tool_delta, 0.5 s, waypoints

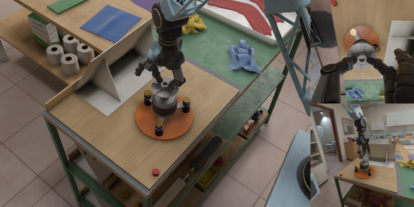R 32 893 845, -3 100 2, -74 -3 67, 26, tips 0 -26 176, 30 98 175, 0 22 178, -30 94 176. Camera 1102, 0 77 64, 100 0 0

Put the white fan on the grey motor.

R499500505500499500485t500509497i500498500m500485495r500500500
